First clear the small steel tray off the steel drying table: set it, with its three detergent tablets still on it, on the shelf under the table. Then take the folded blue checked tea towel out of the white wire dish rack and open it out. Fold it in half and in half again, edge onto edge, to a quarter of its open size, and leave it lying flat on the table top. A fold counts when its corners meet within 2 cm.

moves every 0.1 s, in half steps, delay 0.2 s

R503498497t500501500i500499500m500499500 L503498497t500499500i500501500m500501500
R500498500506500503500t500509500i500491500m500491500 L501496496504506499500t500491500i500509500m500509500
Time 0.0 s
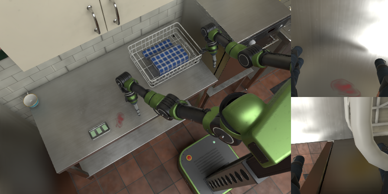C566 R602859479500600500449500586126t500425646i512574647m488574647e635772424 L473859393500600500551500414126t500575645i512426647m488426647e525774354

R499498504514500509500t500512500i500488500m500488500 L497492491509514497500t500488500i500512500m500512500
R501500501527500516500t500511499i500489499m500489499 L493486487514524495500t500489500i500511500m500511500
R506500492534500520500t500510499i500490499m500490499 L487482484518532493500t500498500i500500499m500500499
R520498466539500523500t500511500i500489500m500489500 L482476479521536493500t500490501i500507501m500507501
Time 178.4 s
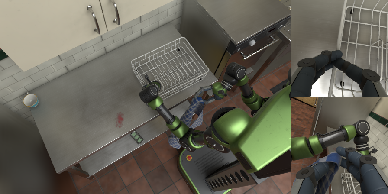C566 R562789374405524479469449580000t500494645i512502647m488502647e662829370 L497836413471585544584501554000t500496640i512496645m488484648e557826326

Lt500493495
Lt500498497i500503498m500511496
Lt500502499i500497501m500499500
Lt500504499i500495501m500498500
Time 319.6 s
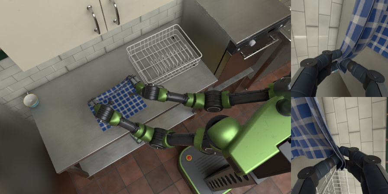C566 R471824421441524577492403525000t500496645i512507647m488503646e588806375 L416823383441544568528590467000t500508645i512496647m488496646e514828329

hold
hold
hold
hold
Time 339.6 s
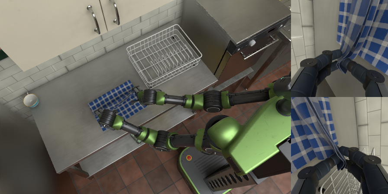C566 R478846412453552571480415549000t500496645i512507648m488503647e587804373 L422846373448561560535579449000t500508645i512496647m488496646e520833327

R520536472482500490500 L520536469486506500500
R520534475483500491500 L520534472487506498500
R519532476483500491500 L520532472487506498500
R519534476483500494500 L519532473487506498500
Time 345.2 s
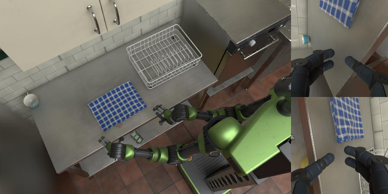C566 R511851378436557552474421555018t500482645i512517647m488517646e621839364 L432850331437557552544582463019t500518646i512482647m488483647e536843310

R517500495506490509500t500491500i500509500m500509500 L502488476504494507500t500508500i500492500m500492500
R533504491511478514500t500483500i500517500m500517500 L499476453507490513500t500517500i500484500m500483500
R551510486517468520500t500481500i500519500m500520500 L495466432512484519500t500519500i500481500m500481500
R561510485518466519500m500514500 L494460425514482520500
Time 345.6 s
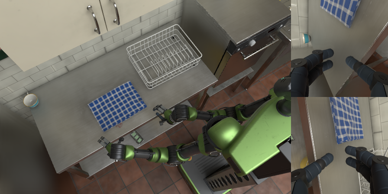C566 R512851377434555551474420553026t500478645i512521647m488521647e622839364 L431850329435556552544583465027t500522646i512479647m488479647e536844310

R564512485518466519500t500493500 L494462428514484520500
R564514485520466517500i500503500 L495468438511486517500
R562516489521466519500 L496480459
R559518495521468519500
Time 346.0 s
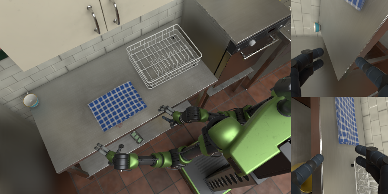C566 R521852375419543541474412540058t500462645i512537647m488537647e638846365 L430843317425544549537590476058t500538646i512463647m488463647e539845306

R558518502521470519500
R556520506521472519500
R555522511520474520500
R552524513518476519500
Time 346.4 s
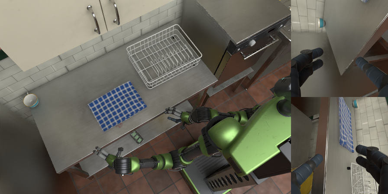C566 R530855374409529529477406524060t500461645i512537647m488538647e657851366 L429842313422541548535591478059t500539646i512462647m488462647e540845304

R551524515518478519500
R548524515518478519500
R541522513518480521500
R532516510517482523500
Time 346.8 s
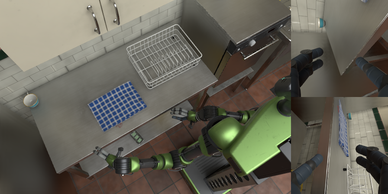C566 R539859376403516518485402510060t500461645i512537647m488538647e673851367 L429842313422541548535591478059t500539646i512462647m488462647e540845304

R520510506511488517500
R511504503
hold
hold
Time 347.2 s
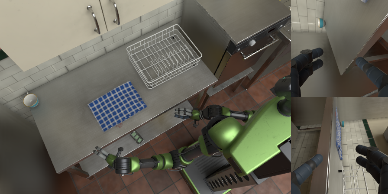C566 R543862377401504509496400501060t500461645i512537647m488538647e684850366 L429842313422541548535591478059t500539646i512462647m488462647e540845304

hold
hold
hold
hold
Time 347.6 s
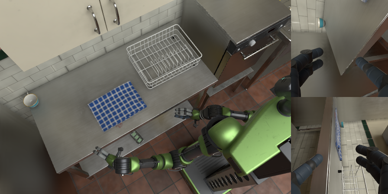C566 R544862377400504509496400501060t500461645i512537647m488538647e684850366 L429842313422541548535591478059t500539646i512462647m488462647e540845304

hold
hold
hold
hold
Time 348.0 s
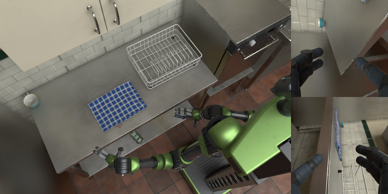C566 R544862377400504509496400501060t500461645i512537647m488538647e684850366 L429842313422541548535591478059t500539646i512462647m488462647e540845304

hold
hold
hold
hold
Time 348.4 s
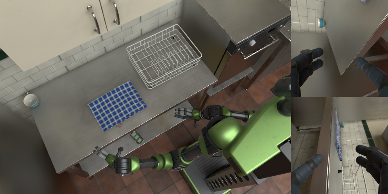C566 R544862377400504509496400501060t500461645i512537647m488538647e684850366 L429842313422541548535591478059t500539646i512462647m488462647e540845304

hold
hold
hold
hold
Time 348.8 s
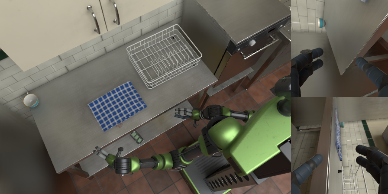C566 R544862377400504509496400501060t500461645i512537647m488538647e684850366 L429842313422541548535591478059t500539646i512462647m488462647e540845304

done
